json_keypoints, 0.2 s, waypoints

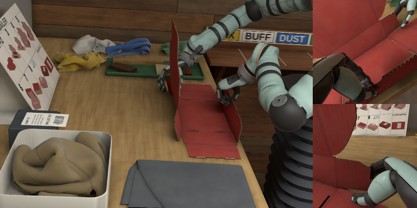R 530 -196 21, -6 74 -67, 100 6 -3, 36, tips 12 15 104, 18 64 106, 4 63 105. L 368 -10 58, -5 -26 -96, -100 -7 7, 0, tips 13 -18 104, 16 -26 98, 5 -29 99. Base. Camera 615 1386 645, -2 -92 -40, -100 -1 7
{"right": {"points": [538.0, -285.4, 101.3, 502.6, -198.0, 22.1, 558.1, -194.9, 20.3], "thumb": [12.3, 15.2, 104.5], "index": [17.5, 63.6, 105.6], "middle": [3.5, 63.4, 105.3]}, "left": {"points": [373.7, 22.0, 173.3, 358.0, -10.4, 58.4, 377.9, -9.0, 57.0], "thumb": [13.1, -18.5, 103.9], "index": [15.8, -26.5, 98.1], "middle": [4.5, -29.3, 99.3]}, "base": [0.0, 0.0, 0.000]}

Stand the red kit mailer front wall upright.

{"right": {"points": [531.8, -286.6, 100.6, 496.5, -199.2, 21.3, 551.7, -196.0, 19.5], "thumb": [12.6, 16.1, 104.9], "middle": [3.5, 63.1, 105.3]}, "left": {"points": [373.7, 21.4, 170.0, 358.6, -10.8, 55.0, 378.5, -9.4, 53.7], "thumb": [15.2, -42.3, 96.7], "index": [14.0, -14.2, 87.9], "middle": [4.7, -28.2, 98.5]}}
